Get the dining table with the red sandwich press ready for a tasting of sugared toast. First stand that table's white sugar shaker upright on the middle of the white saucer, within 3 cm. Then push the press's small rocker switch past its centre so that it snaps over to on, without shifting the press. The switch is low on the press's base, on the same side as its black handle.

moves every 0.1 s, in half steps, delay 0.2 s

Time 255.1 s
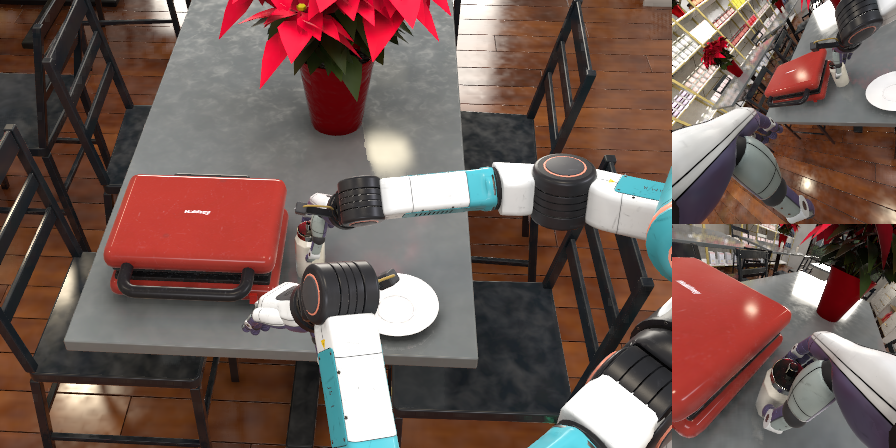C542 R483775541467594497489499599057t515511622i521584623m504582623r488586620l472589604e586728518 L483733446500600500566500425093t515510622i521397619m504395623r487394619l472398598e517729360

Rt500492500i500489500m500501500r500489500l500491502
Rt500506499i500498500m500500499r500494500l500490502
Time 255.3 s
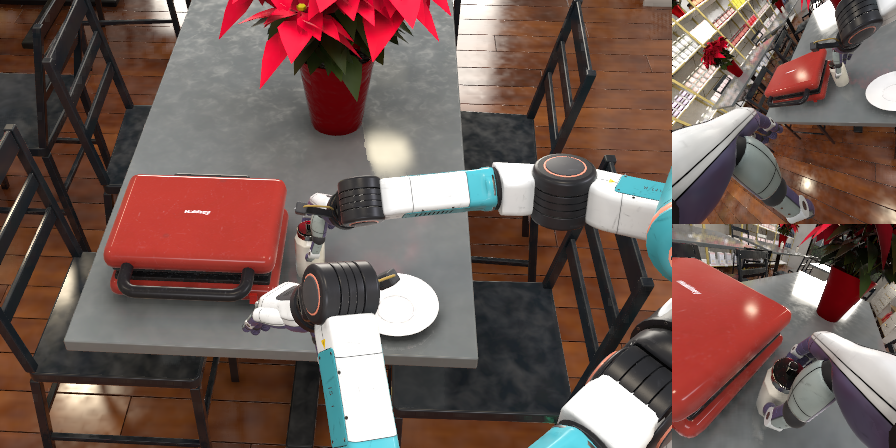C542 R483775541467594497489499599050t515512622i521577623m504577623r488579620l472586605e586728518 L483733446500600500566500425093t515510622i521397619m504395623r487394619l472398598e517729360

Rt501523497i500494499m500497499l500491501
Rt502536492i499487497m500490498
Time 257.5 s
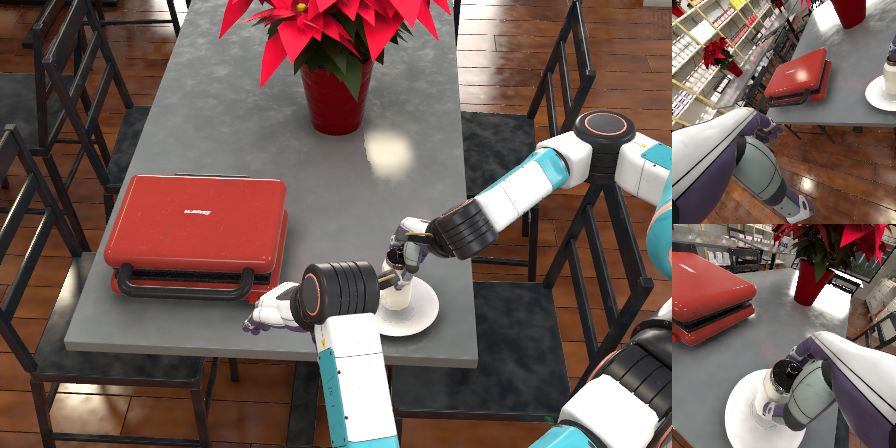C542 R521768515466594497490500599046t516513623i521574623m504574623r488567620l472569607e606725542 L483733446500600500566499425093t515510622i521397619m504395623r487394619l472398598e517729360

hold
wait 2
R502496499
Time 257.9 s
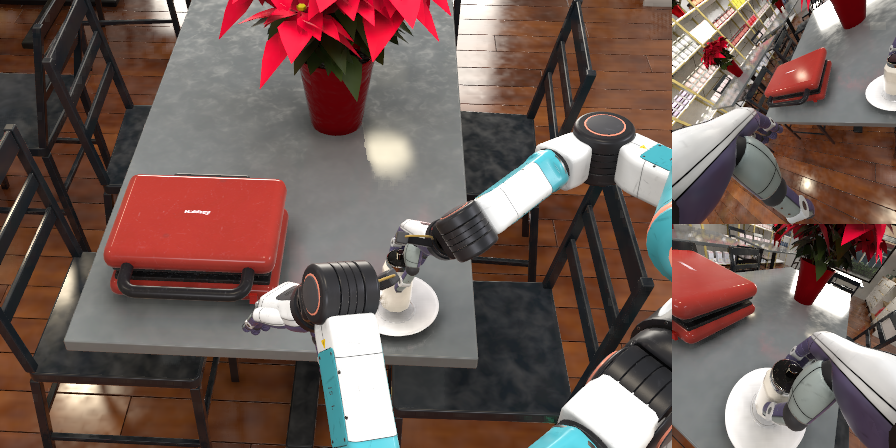C542 R521768515466594496489500599046t516513623i521574623m504574623r488567620l472569607e606725542 L483733446500600500566500425093t515510622i521397619m504395623r487394619l472398598e517729360

hold
R503496501
hold
R500496500
hold
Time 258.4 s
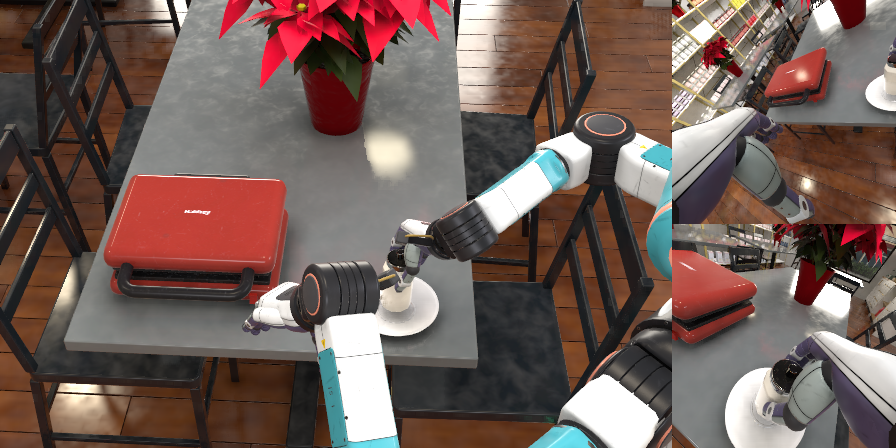C542 R522768515466594496489500599046t516513623i521574623m504574623r488567620l472569607e606725542 L483733446500600500566500425093t515510622i521397619m504395623r487394619l472398598e517729360

R502500499
R502506499t501536488i499476494m501486496
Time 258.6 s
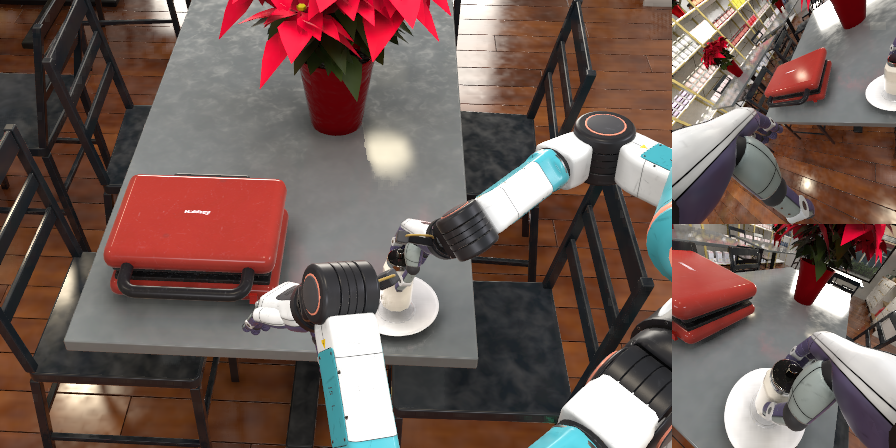C542 R522768515466594496489500599046t516513623i521574623m504574623r488567620l472569607e606725542 L483733446500600500566500425093t515510622i521397619m504395623r487394619l472398598e517729360

R501508502
R501508502
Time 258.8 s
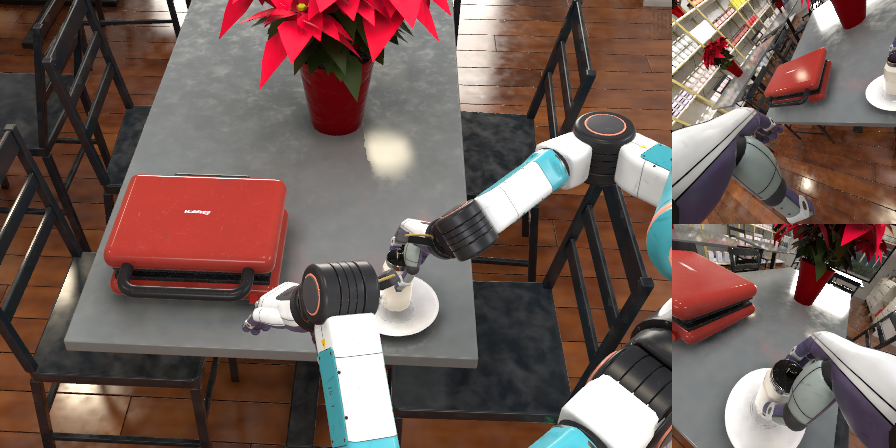C542 R522768515466594496489500599046t516513623i521574623m504574623r488567620l472569607e606725542 L483733446500600500566500425093t515510622i521397619m504395623r487394619l472398598e517729360

R501510502r500497499
R502510499
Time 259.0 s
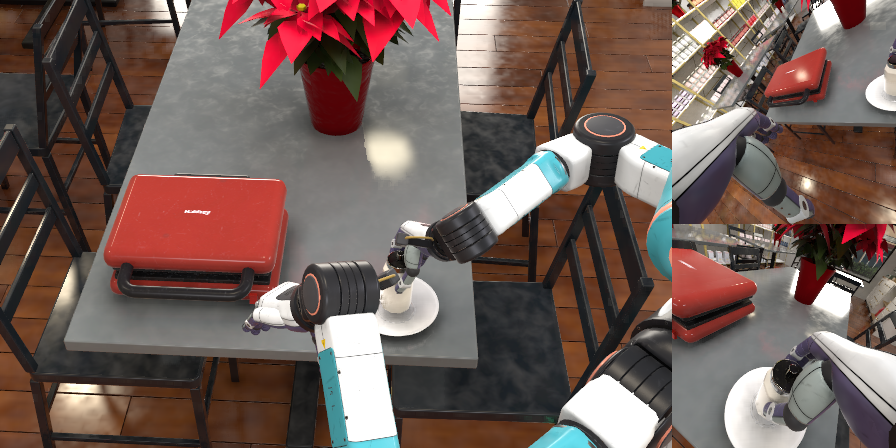C542 R522769515466594496489500599046t515513623i521574623m504575623r488567620l472569607e606726542 L483733446500600500566500425093t515510622i521397619m504395623r487394619l472398598e517729360

R501508497
R502508499
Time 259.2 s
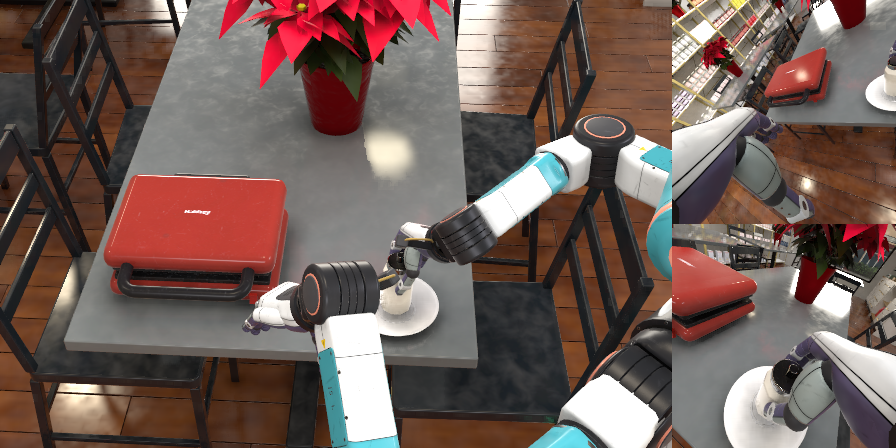C542 R522770516466594496489500599046t514513623i521574623m504575623r488567620l472569607e606727542 L483733446500600500566500425093t515510622i521397619m504395623r487394619l472398598e517729360

R502508499
R502508499
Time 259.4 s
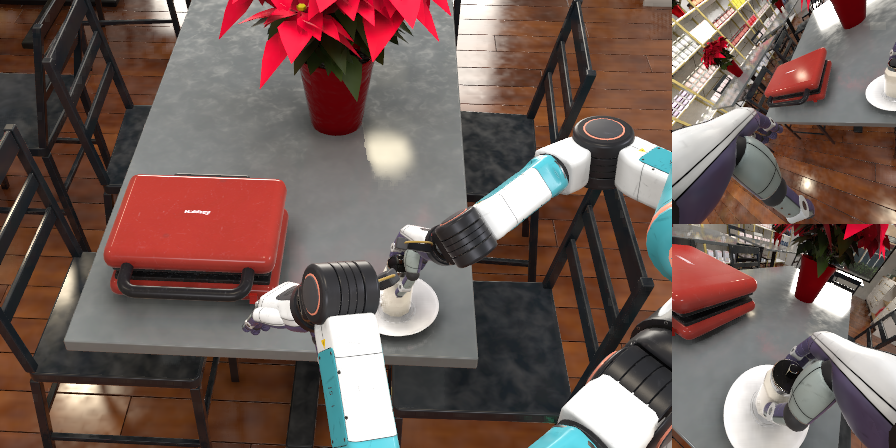C542 R522772515466594497490500599046t514513623i521574623m504575623r487566619l472569607e606728542 L483733446500600500566500425093t515510622i521397619m504395623r487394619l472398598e517729360

R499508498
R502496499
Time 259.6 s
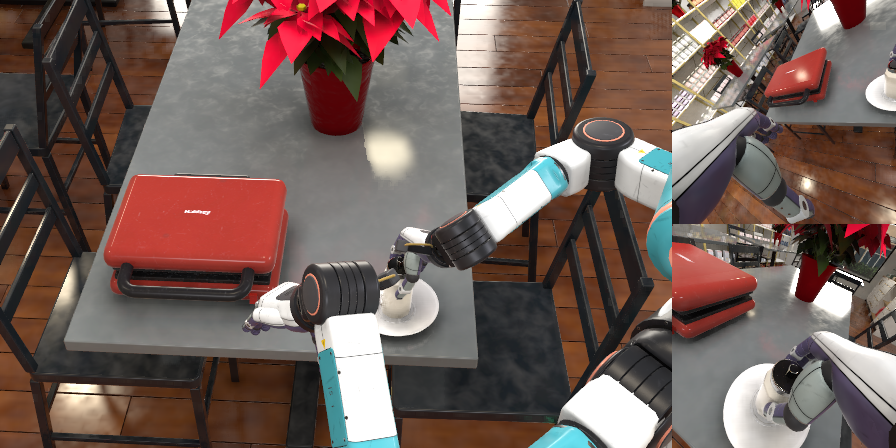C542 R522773515466594497490500599046t514513623i521574623m504575623r487566619l472569607e606728542 L483733446500600500566500425093t515510622i521397619m504395623r487394619l472398598e517729360

R502496499
hold
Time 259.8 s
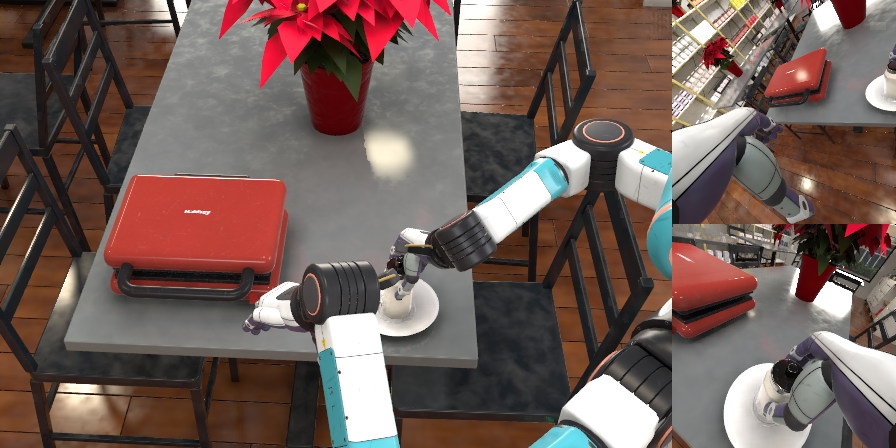C542 R521773515466594497490500599046t515513623i521574623m504575623r487566619l472569607e606729542 L483733445500600500566500425093t515510622i521397619m504395623r487394619l472398598e517729360

hold
Rt503536488i499475494m500485496
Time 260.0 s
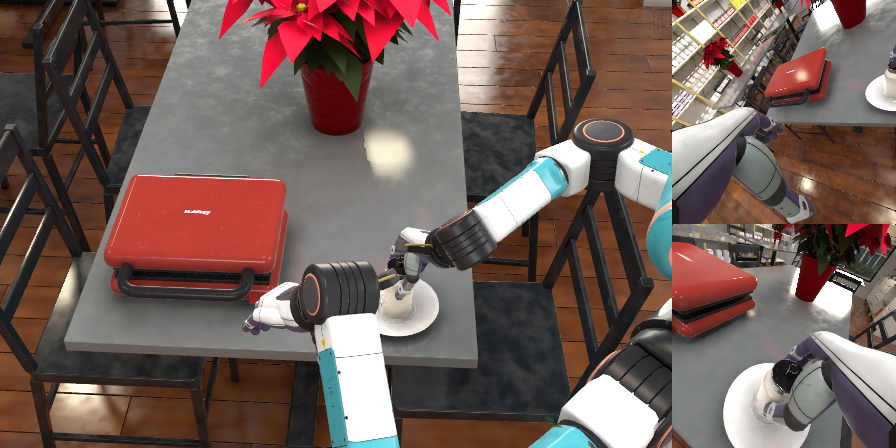C542 R522773515466594496489500599046t515513623i521574623m504575623r487566619l472569607e606729542 L483733446500600500566500425093t515510622i521397619m504395623r487394619l472398598e517729360

hold
Rt502528493i499481496m501488497
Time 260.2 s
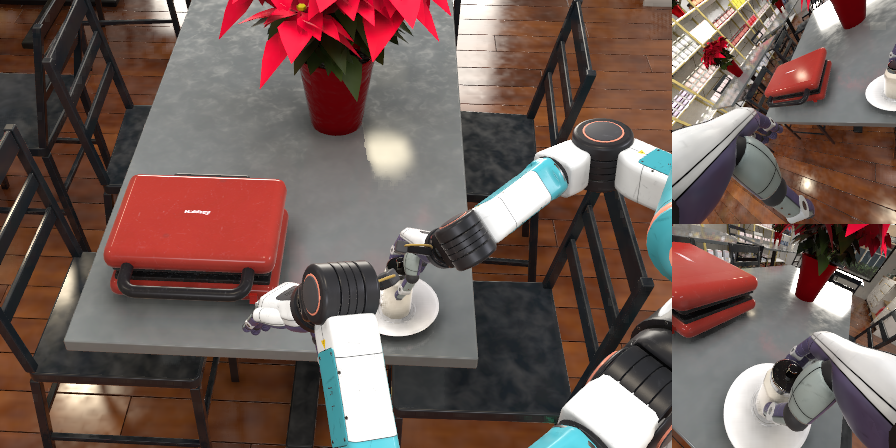C542 R522773515466594496489500599046t515513623i521574623m504575623r487566619l472569607e606729542 L483733446500600500566500425093t515510622i521397619m504395623r487394619l472398598e517729360

R502500499t501510499i500494499m501496499r500499500
Rt500499500i500501500m501500500r500501500
R500502500m500501500l500501500
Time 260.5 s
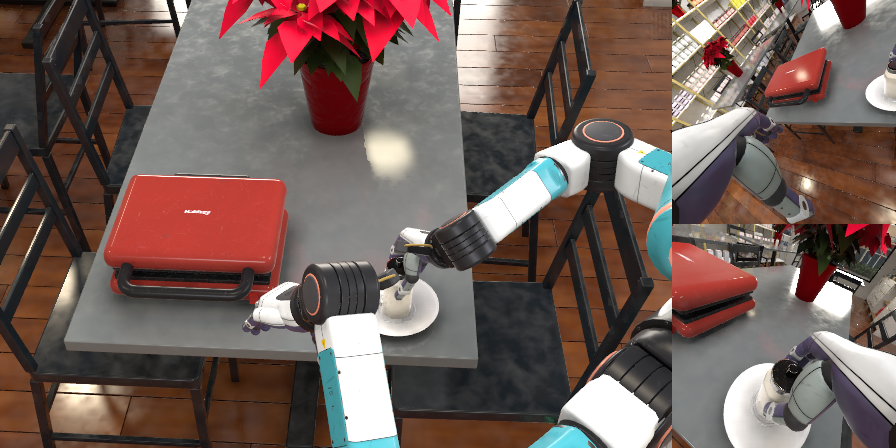C542 R522773515466594497489500599046t515513623i521574623m504575623r487566619l472569607e606729542 L483733446500600500566500425093t515510622i521397619m504395623r487394619l472398598e517729360

Rt499500500i500501500m500501500r500502500l500502500
Rt499500500m500501500r500502500
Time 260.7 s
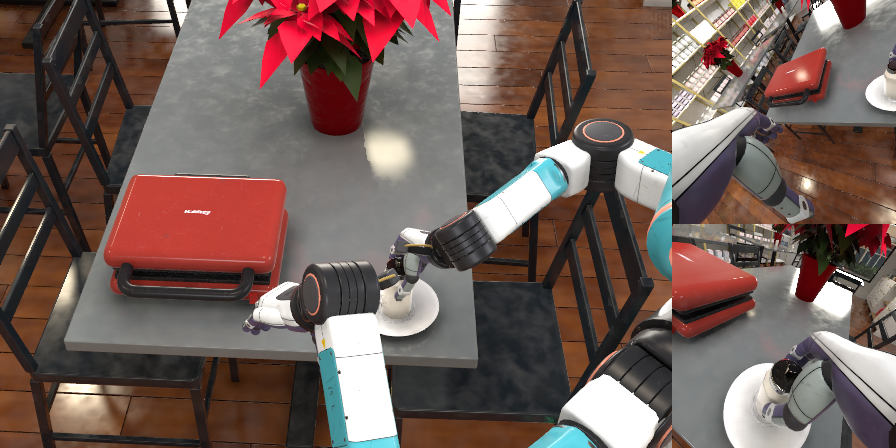C542 R522773515466594497489500599049t515511623i521575623m504576623r487567619l472569607e606729542 L483733446500600500566500425093t515510622i521397619m504395623r487394619l472398598e517729360

R502496499t499497499i500502500m500503500r500503500l500504500
R502482499t500496499i499506500m500507500r500508500l500507500
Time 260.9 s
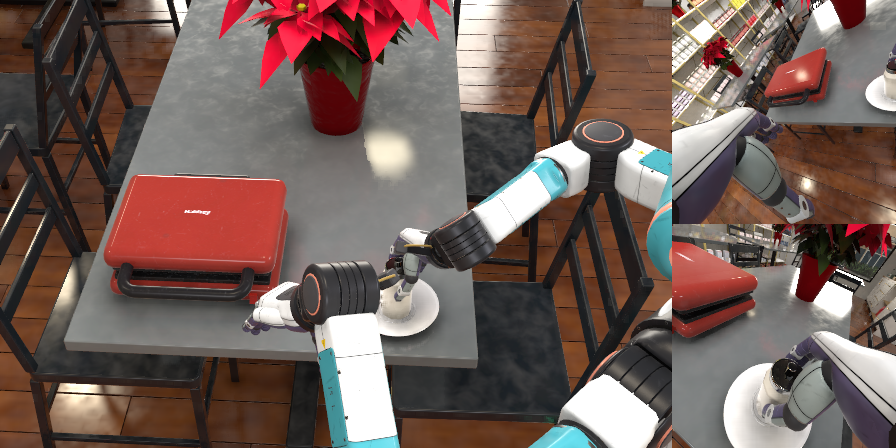C542 R521773516466594496489500599051t515511623i521576623m504577623r487568619l472570607e606729542 L483733446500600500566500425093t515510622i521397619m504395623r487394619l472398598e517729360

R502464499i499511500m500509500r500515500l501510499
R500448500t500496500i500511500m500510500r500517500l501514497
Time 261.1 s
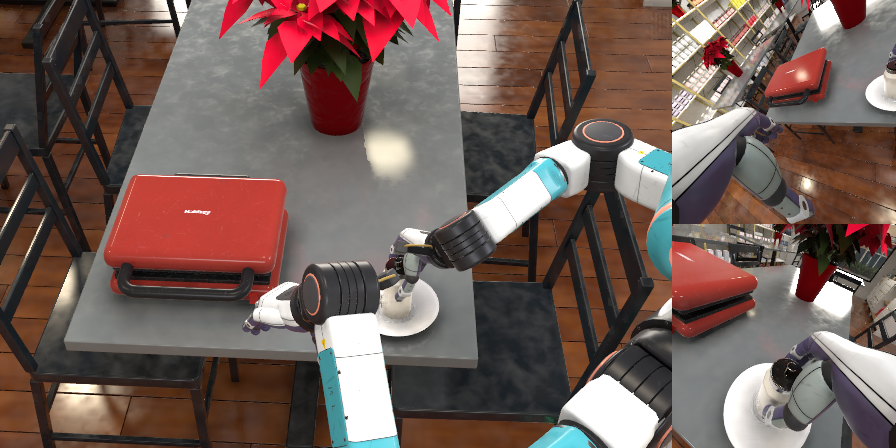C542 R522773515466594496489500599054t514509623i521578623m504579623r487570619l472573607e606729542 L483733446500600500566500425093t515510622i521397619m504395623r487394619l472398598e517729360

R500434500t500495500i500509499m500510500r500516500
R504418500t500493500i500508499m500510500r500512500l500511496e499436503
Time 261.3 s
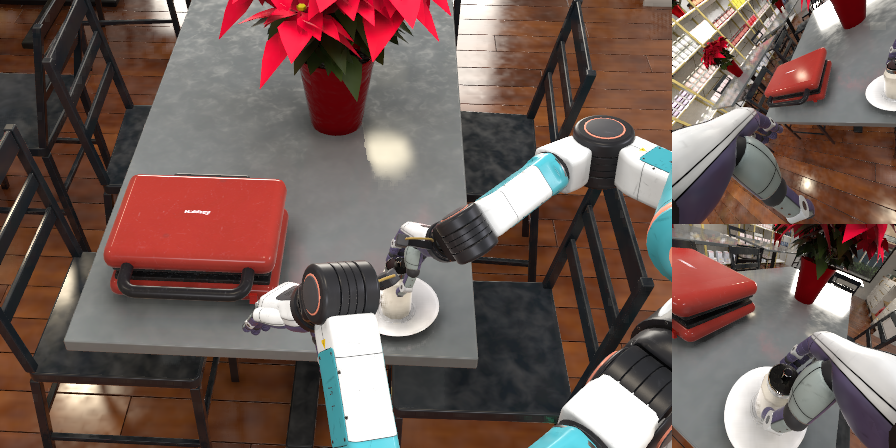C542 R522768515466594496489500599063t515507622i521585623m504585623r487580620l472580607e606727542 L483733446500600500566500425093t515510622i521397619m504395623r487394619l472398598e517729360

R513410503t501491500i500509498m500510500r500509500l500508497e510400506
R531420509t501490500i500510498m500510500r500511500l500508497e527408513
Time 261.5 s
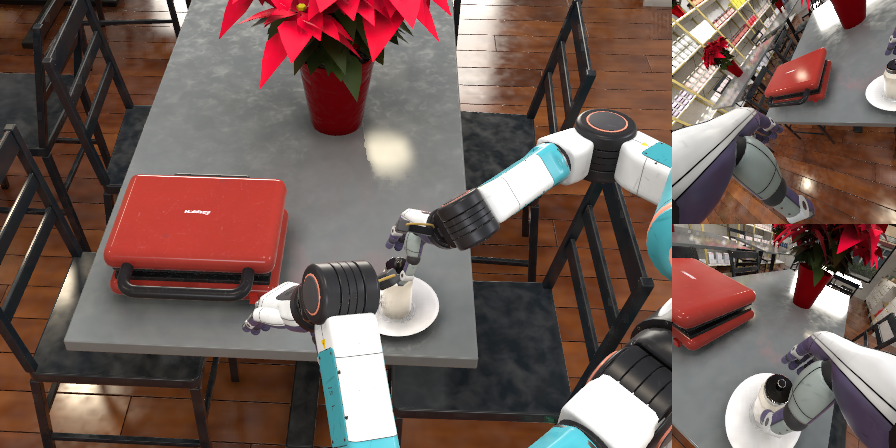C542 R522760515466594496489500599072t514504622i521591623m504591623r487590620l473587605e606724542 L483733446500600500566500425093t515510622i521397619m504395623r487394619l472398598e517729360

R548442516t500490499i500509497m500509499r500508501l500507496e542432521
R548464516l499507496e544446520
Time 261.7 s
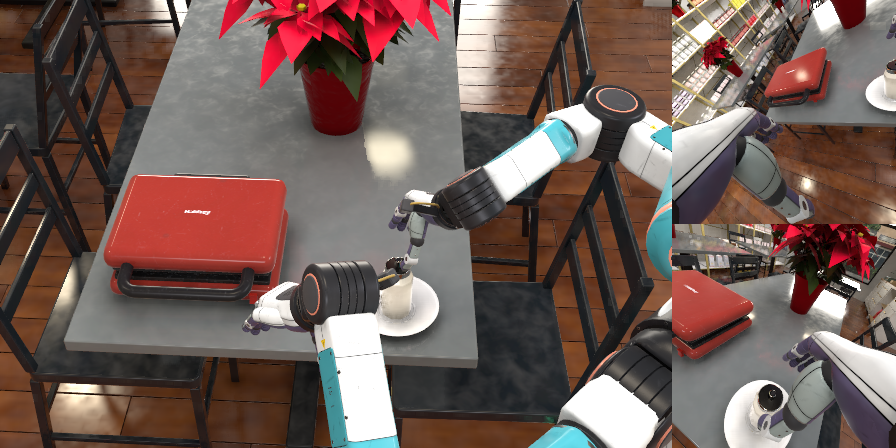C542 R523750516466594497489500599084t515498622i521596621m504598623r487596620l473593603e607713543 L483733445500600500566500425093t515510622i521397619m504395623r487394619l472398598e517729360

R539478511t500497500r500503500e534464514
R523490506m500501500r500503499e518490509
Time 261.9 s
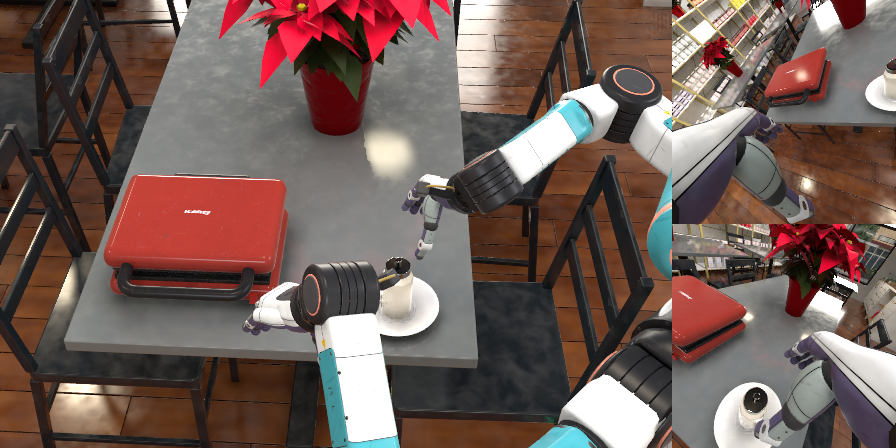C542 R529745518466594497490500599093t515492622i521602619m504603623r487602620l473598600e612705545 L483733446500600500566499425093t515510622i521397619m504395623r487394619l472398598e517729360

hold
hold
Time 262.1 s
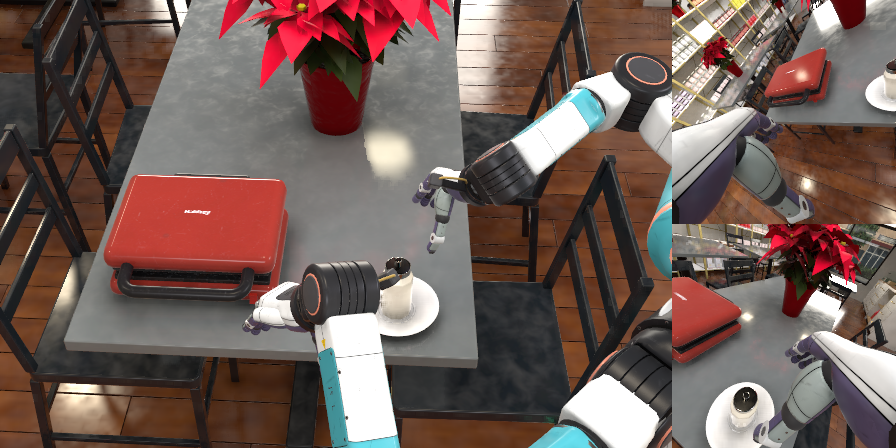C542 R533743519466594497490500599093t515490622i521604619m504605622r487603620l472601599e616701547 L483733445500600500566500425093t515510622i521397619m504395623r487394619l472398598e517729360

hold
hold
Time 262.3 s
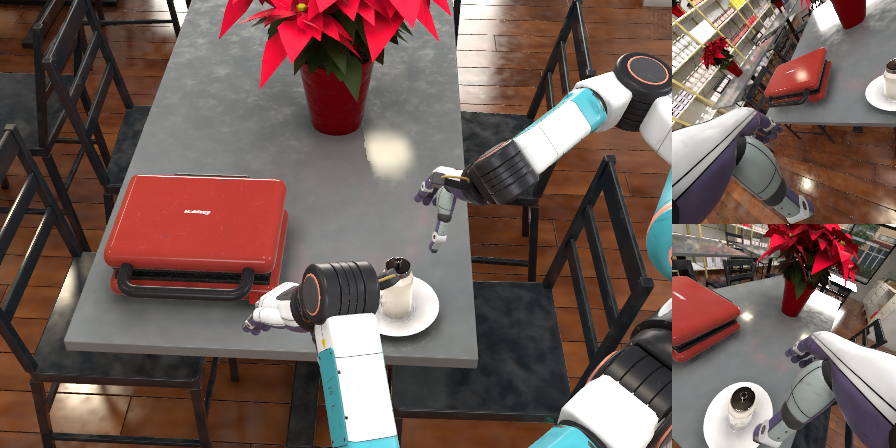C542 R533743519466594496490500599093t515490622i521604619m504605623r487605620l472601599e616701547 L483734446500600500566499425093t515510622i521397619m504395623r487394619l472398598e517729360

R500498500 Lt517490503i501493497m500497499
Lt545465498i502480490m500488497r499493497l499498499
Lt558436481i504474483m500471488r498480489l496494496
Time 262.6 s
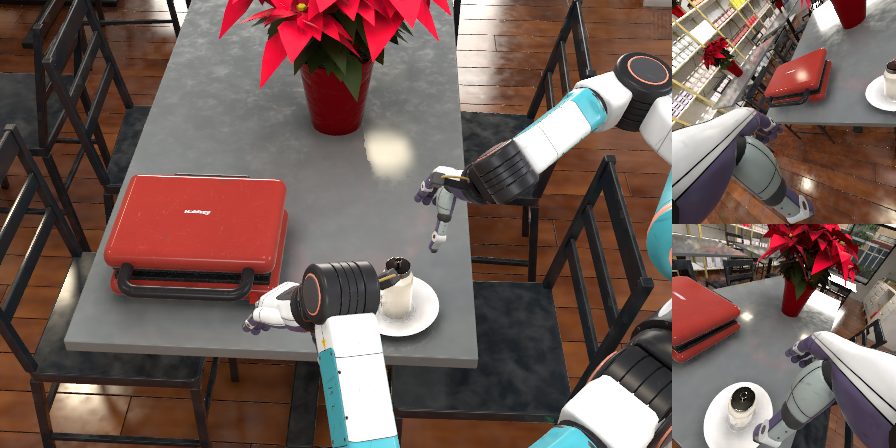C542 R533743519466594497490500599093t515490622i521604619m504605623r487605619l472601599e616701547 L483733446500600500566500425093t515510622i521397619m504395623r487394619l472398598e517729360

Lt538417461i504473478m500464480r496471480l492488491
Lt500421455i503482483m500471480r496474479l491487488
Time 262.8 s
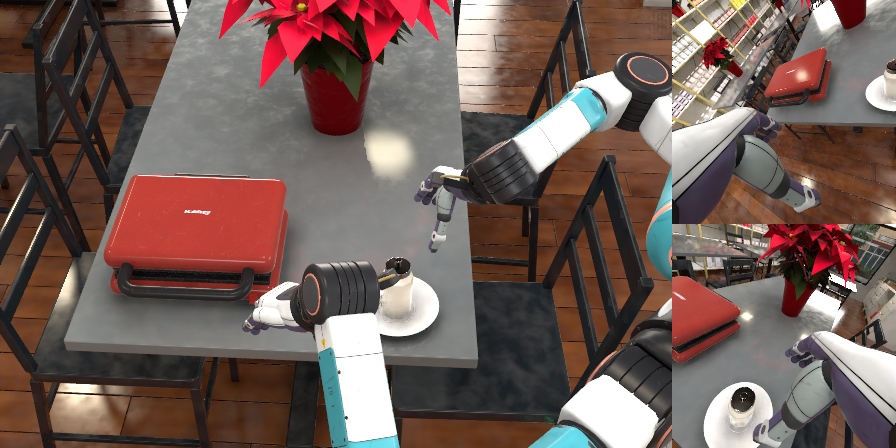C542 R533743519466594496489500599093t515490622i521604619m504605623r487605619l472601599e616701547 L483733446500600500566500425093t536498625i522388615m504391622r487393619l471398598e517729360

Lt479447468l493488487
Lt484479488i501499499r499496496l497496495
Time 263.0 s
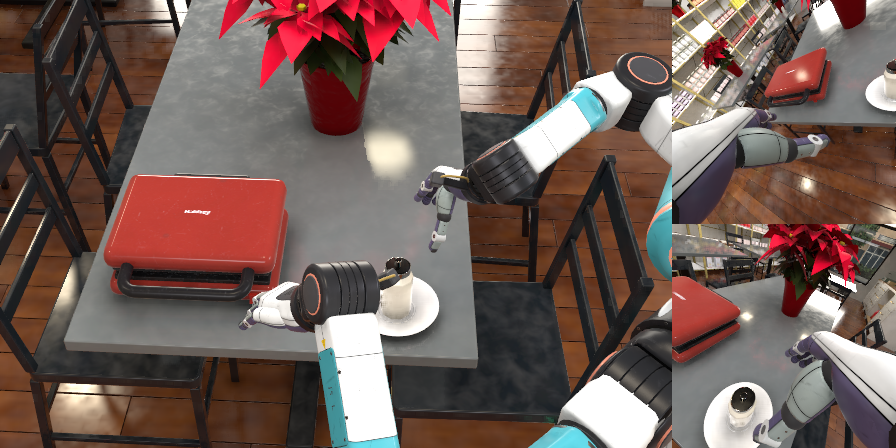C542 R533743519466594496489500599093t515490622i521604619m504605623r487605619l472601599e616701547 L483733446500600500566500425066t577449606i525369603m504367612r485375609l467392594e517729360

Lt490496501i501504505m501506505r500502502l499498497
Lt494507510i502508509m501544524r501524518l500507507
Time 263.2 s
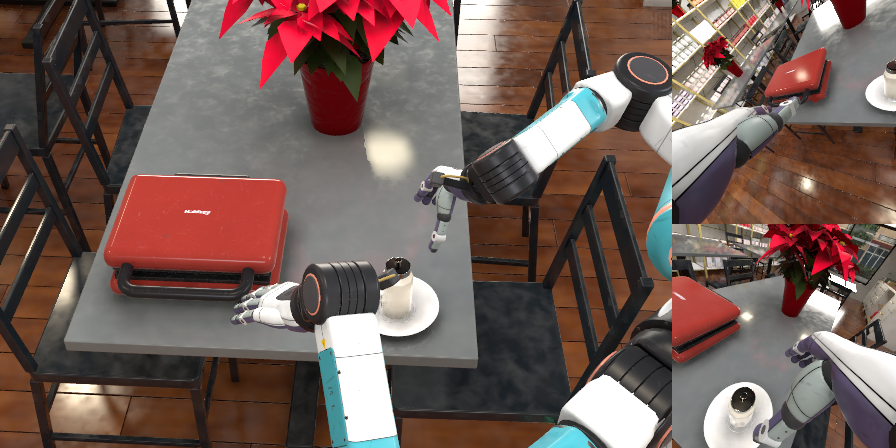C542 R533743519466594496489500599093t515490622i521604619m504605623r487605619l472601599e616701547 L483733446500600500566500425032t568404577i526361594m504353600r483361596l462383586e517729360

Lt488514515i502519516m501595510r504573519l505537519
Lt480519515i502521516m501603473r507601485l514573507
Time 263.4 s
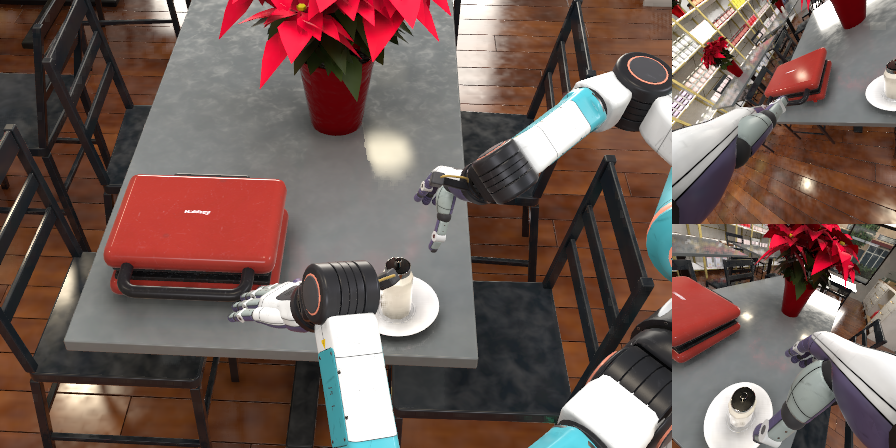C542 R533743519466594496489500599093t515490622i521604619m504605623r487605619l472601599e616701547 L483733446500600500566500425026t560399576i527362595m504354601r483362597l461382584e517729360

Lt479515509i502513509m501570453r508582455l518577477
Lt485506502i500509505r504538457l508551463
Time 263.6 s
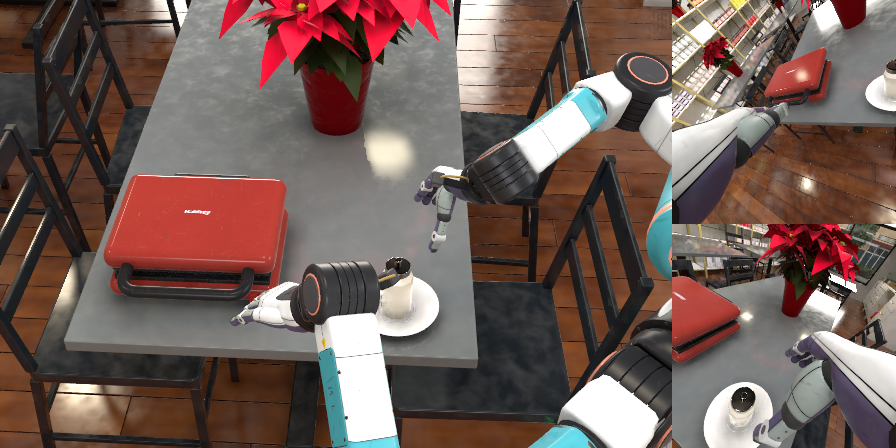C542 R533743519466594496489500599093t515490622i521604619m504605623r487605619l472601599e616701547 L483733446500600500566500425005t554406586i528370604m505401624r484391616l462393594e517729360

Lt493503500i500504502m500506485r502509476l508517475
Lt499503501m500502493r500502491l505502492
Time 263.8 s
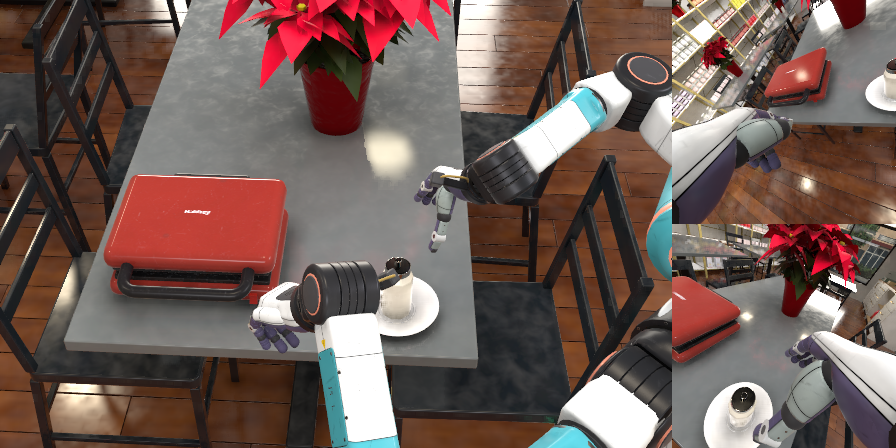C542 R533743519466594496489500599093t515490622i521604619m504605623r487605619l472601599e616701547 L483733446500600500566500425000t539417594i529383613m505465591r490464594l473453594e517729360

L501502502i500502501l502500495
L497518513505498497500m500500498l502500497
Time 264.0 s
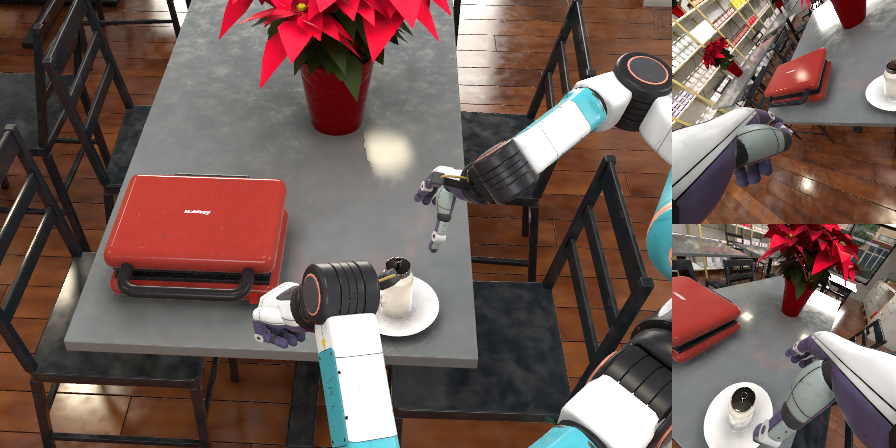C542 R533743519466594496489500599093t515490622i521604619m504605623r487605619l472601599e616701547 L483733446500600500566500425000t533419593i529387615m506471578r491473573l479471570e517729360

L492536524510496497500t500501500l502500497
L486556534513494495500i500501500l501500498
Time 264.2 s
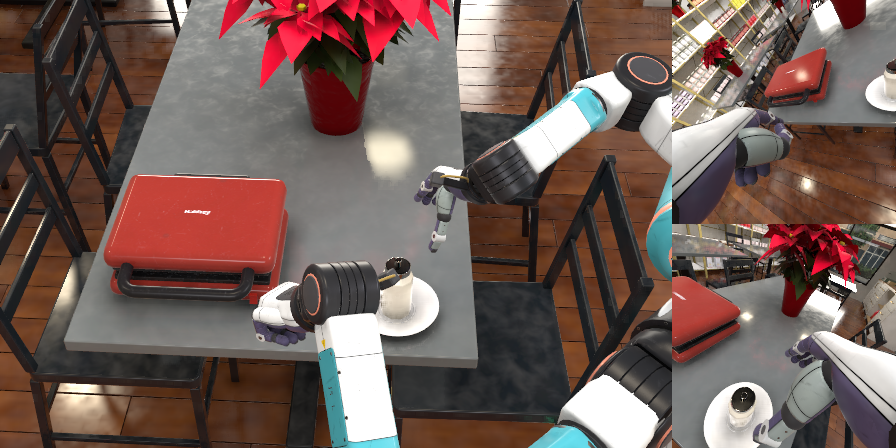C542 R533743519466594496489500599093t515490622i521604619m504605623r487605619l472601599e616701547 L483734446500600500566500425000t533421594i529387615m506471574r492473570l480471568e517729360

L486568543520492494500
L484576548521490493500i500501500
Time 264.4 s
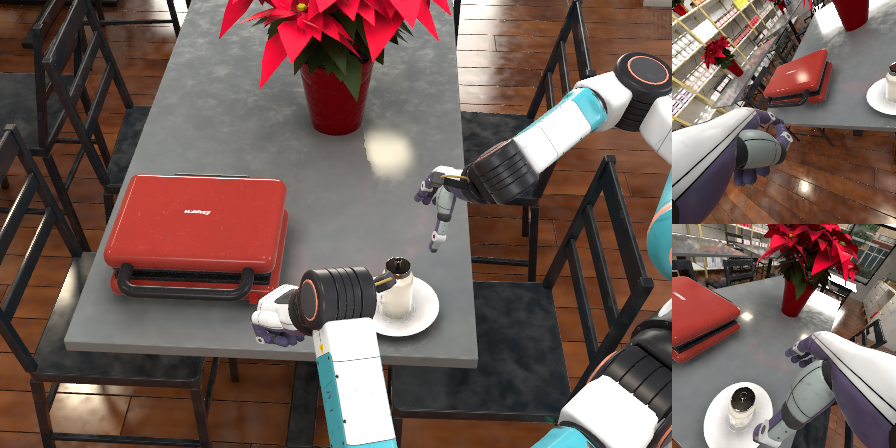C542 R533743519466594496489500599093t515490622i521604619m504605623r487605619l472601599e616701547 L482738449502600503567501426000t533422595i529389616m506471574r492474569l481471566e517731360

L484582551521490493500
L484584551521490493500
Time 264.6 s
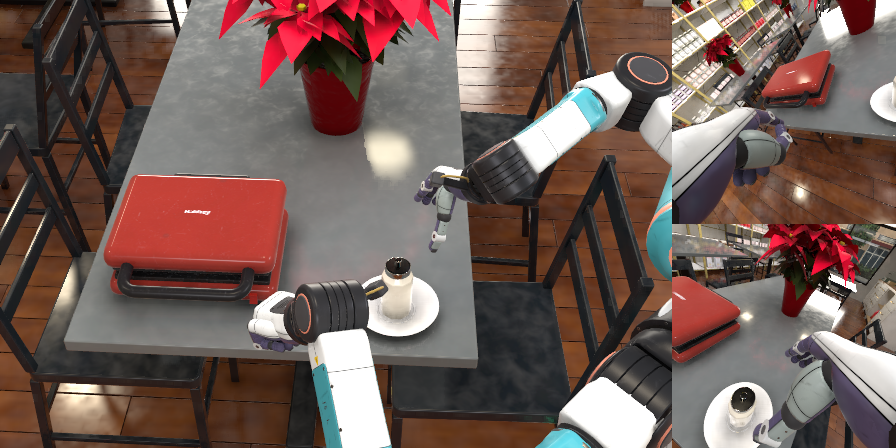C542 R533743519466594496489500599093t515490622i521604619m504605623r487605619l472601599e616701547 L481745454504599510569505428000t533422594i529389616m506471574r492474569l481471565e517737361

L484584551521490493500
L482582552524490494500
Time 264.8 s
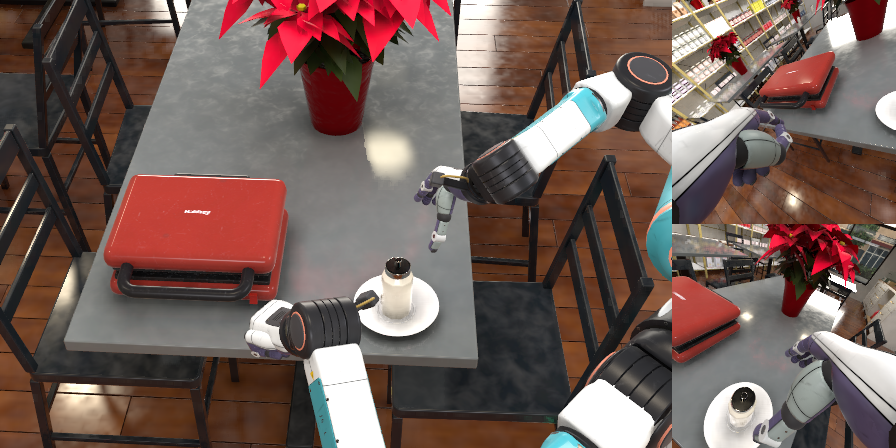C542 R533743519466594496489500599093t515490622i521604619m504605623r487605619l472601599e616701547 L479754460506598518572508431000t533422594i529390616m506471574r492474569l481471565e518742362

L481580555524490494500
L482578557521490493500
